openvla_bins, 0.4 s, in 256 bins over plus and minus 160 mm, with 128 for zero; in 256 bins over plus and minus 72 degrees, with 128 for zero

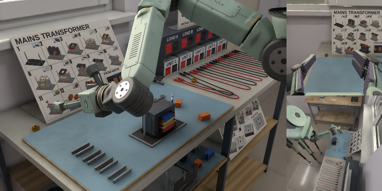R -193 8 816, -69 2 72, 68 -33 66, 102. Base. Camera 512, 0 -90 -44

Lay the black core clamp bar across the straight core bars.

133 124 137 125 128 125 154 128 128 128
